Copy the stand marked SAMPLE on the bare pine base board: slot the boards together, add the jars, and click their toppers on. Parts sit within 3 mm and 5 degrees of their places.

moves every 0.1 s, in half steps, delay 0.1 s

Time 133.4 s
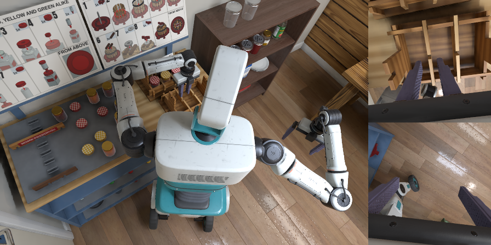C561 R652765370500600500585500447128e656728301 L517776445499600499584501554032e448711416

L467440488502504498500
L448436482500508498500
L428458479498518500500
L416484478498528500500
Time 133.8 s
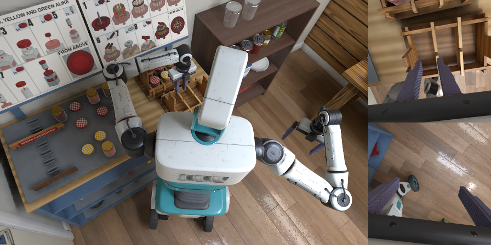C561 R652765370500600500585500447128e656728302 L508764442500600501587499549032e437705412

L408496475500530500500
L404498474500528502500
L404498474498528502500e424496442
L405500470498528502500
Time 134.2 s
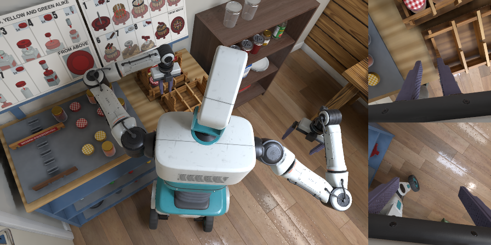C561 R652765370500600500585500447128e656728302 L488762437500600501596499529032e419706401

L407500466500528502500
L408502464500528502500
L410508463498528502500
L412514461498528500500
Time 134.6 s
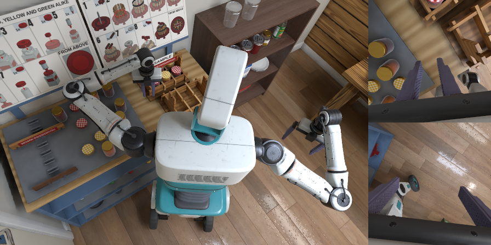C561 R652765370500600500585500447128e656728302 L467763429500600501600500508032e404707384

L414520459500528500500
L416524459500528502500
L417526458498528502500
L415526457498528502500
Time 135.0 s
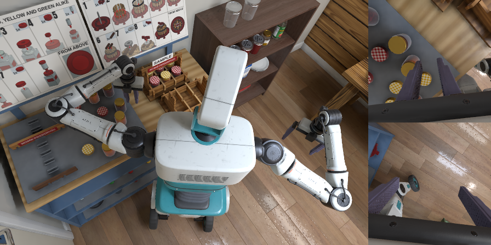C561 R652765370500600500585500447128e656728301 L446768419500600500599500484032e395708364

L415526457500528502500
L415526455500528500500
L417524452500528500500
L420518448500528502500
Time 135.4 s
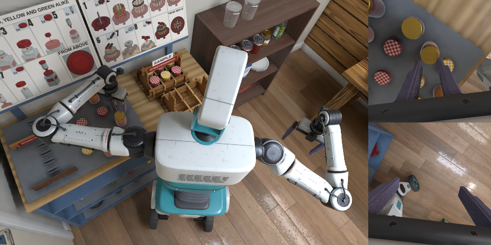C561 R652765370500600500585500447128e656728302 L430773411501600500594499466032e392707343

L422512442500526502500
L423510436500524500500e511494407
L427512435500522500500
L430514433500522502500
